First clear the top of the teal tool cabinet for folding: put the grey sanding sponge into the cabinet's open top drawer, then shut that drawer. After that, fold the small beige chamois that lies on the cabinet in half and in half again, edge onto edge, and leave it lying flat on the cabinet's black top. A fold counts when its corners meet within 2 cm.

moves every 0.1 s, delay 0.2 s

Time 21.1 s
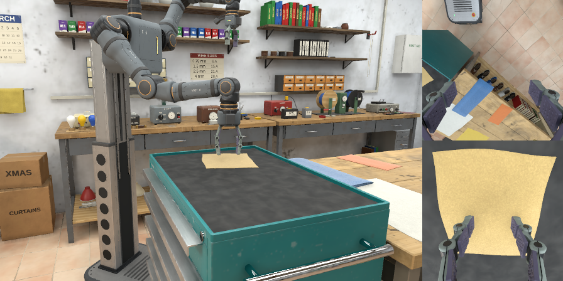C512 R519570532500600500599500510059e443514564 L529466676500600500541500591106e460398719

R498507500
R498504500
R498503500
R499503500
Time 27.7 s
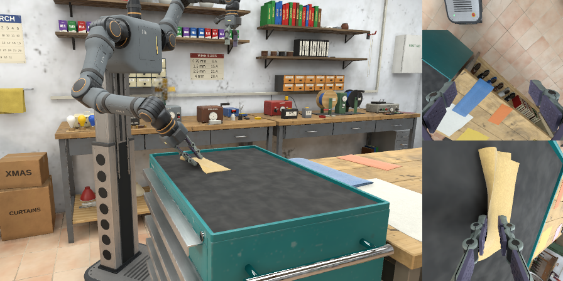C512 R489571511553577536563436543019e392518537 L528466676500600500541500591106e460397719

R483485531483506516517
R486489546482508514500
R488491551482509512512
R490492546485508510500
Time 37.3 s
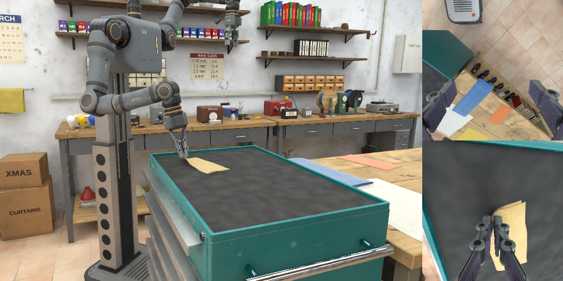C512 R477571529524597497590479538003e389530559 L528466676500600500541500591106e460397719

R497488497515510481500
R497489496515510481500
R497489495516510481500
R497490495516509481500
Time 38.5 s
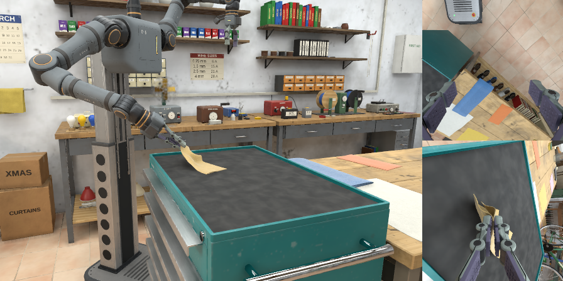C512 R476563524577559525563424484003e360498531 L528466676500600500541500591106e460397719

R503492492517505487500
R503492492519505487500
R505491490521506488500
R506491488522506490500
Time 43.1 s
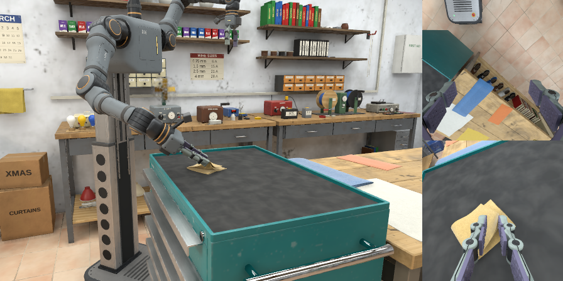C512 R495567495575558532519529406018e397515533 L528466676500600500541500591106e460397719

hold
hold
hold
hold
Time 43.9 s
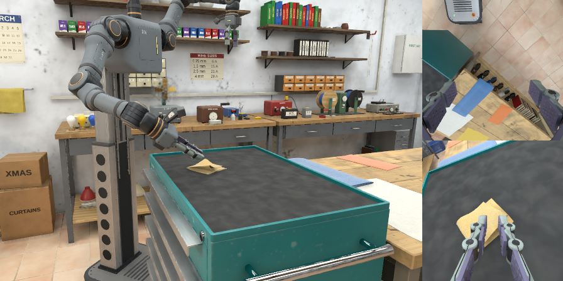C512 R492564494575558533519529406018e392513531 L528466676500600500541500591106e460397719

R506499511489497517500
R506498512488497519517
R505499512488497519500
R505498511488497519517
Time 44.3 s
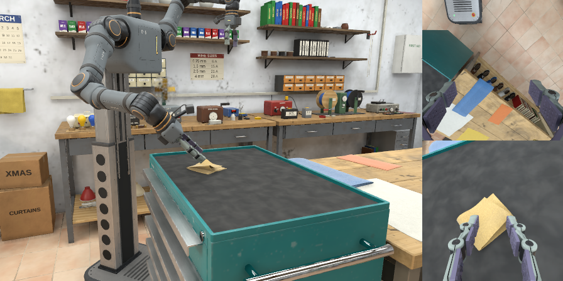C512 R493564497564571529518523404045e395514532 L528466676500600500541500591106e460397719

R505499511488497519500
R505498511488496520517
R506499511488496520500
R506500511488496520515
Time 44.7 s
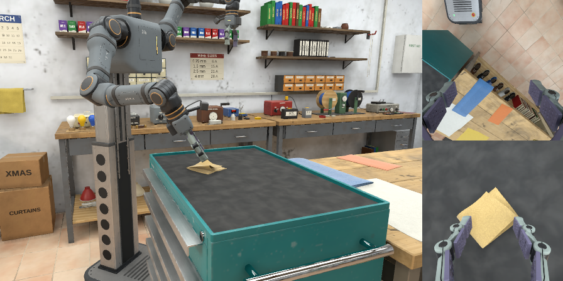C512 R495564500546586520518513403067e402516535 L528466676500600500541500591106e460397719

R505503511489497518500
R504507510490497516500
R502513507493498512500
R501518504
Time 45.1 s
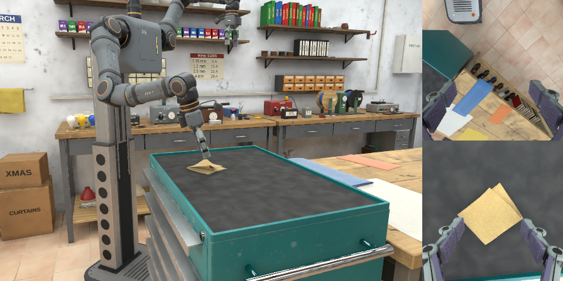C512 R498564504525596509520504402087e414518541 L528466676500600500541500591106e460397719

R499519500498503503500
R499516497499506500500
R498512496499508500500
R498511495500508500500
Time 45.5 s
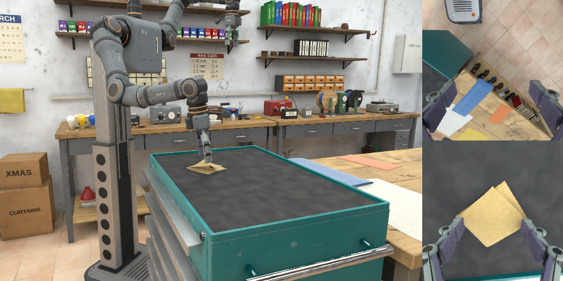C512 R498570505515599504521500402087e421519546 L528466676500600500541500591106e460398719

R498509496500507500500
R499508497500506500500
R499506499
R499505500
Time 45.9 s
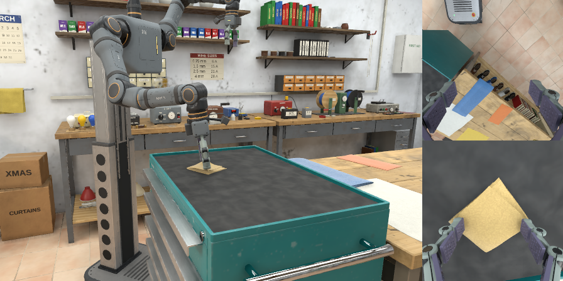C512 R498574504515599502512500401087e421519546 L528466676500600500541500591106e460398719

R499503500
hold
hold
hold
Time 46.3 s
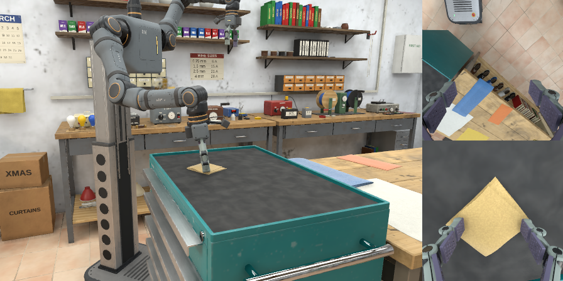C512 R498576503514599501509500400087e421519546 L528466676500600500541500591106e460397719

R499491500
R500481500500500499500
R504466501500500497500
R508454501500500494500
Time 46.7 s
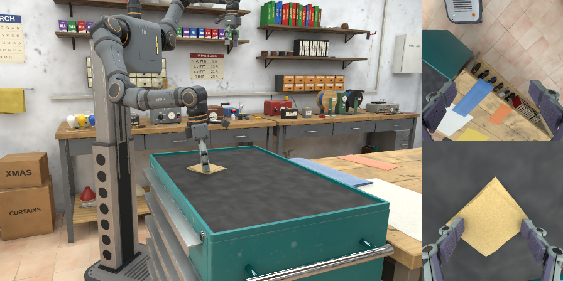C512 R498575503515599502509500400087e421519546 L528466676500600500541500591106e460397719

R513443502500500492500
R516439502501500490500
R516445502501500491500
R513456502501500492500
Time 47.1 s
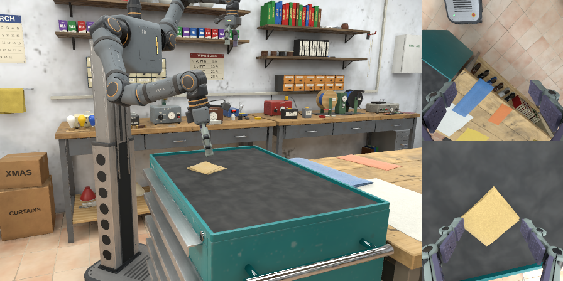C512 R501560504521598501509499400087e420518544 L528466676500600500541500591106e460397719

R509472501
hold
hold
hold
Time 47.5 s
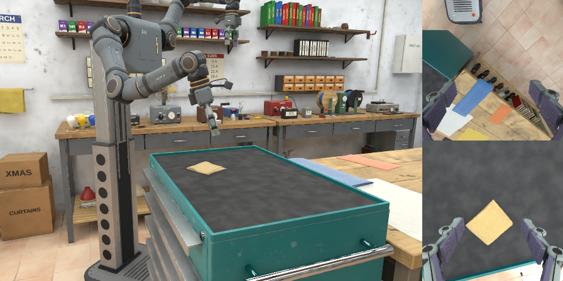C512 R506547504529596502509500400087e421516541 L528466676500600500541500591106e460397719

hold
hold
hold
hold
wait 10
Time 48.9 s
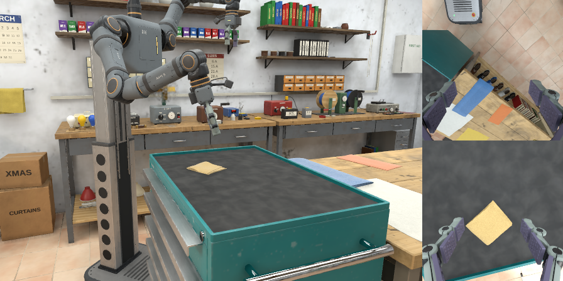C512 R506546504529596502509500400087e421516541 L528466676500600500541500591106e460398719

done
